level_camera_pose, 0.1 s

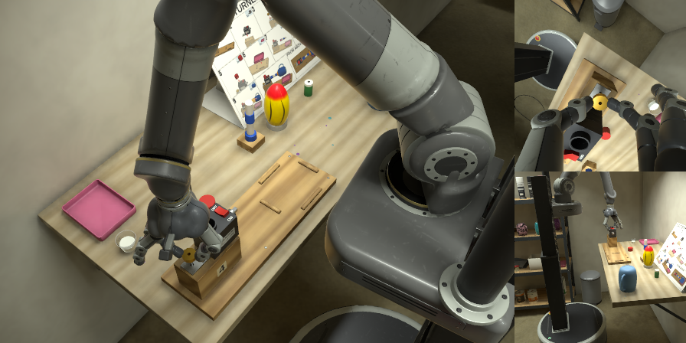R -166 897 542, 1 100 -1, -98 1 18, 22, tips 0 -24 175, 30 95 176, 0 22 177, -30 94 177. Base. Camera 1056, -2 77 64, 100 3 0
R459724386501600499402501518022t500500500i500500500m500500500r500500500 B500500500

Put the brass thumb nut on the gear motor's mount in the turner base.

R458724386500600500402500517008t500512496m500481493r500501499
